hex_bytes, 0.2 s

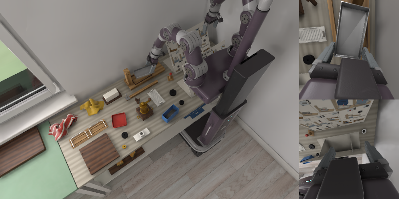R 380 995 1175, 0 100 0, 83 0 56, 94. L -90 1201 996, -36 92 -17, -32 5 95, 86. Base. Camera 1345, -6 86 50, 100 7 0

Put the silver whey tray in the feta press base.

80080080080080080000081591798A870882692367800800800
